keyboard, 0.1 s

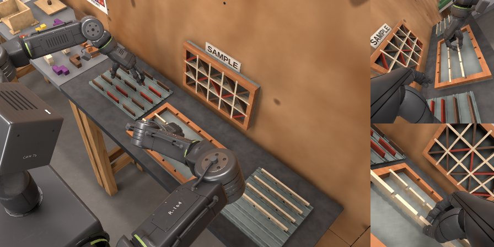R -43 955 701, 4 99 10, 66 -10 74, 1, tips 13 33 104, 18 47 104, 4 47 101, -9 33 55, -17 33 50. L -191 852 886, 0 100 0, -97 0 26, 81, tips 13 11 103, 20 -89 104, 6 -90 105, -8 -33 56, -18 -33 50. Base. Camera 995, 0 78 63, 100 0 0

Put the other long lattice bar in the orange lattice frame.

R> d1 f2 s1 x1
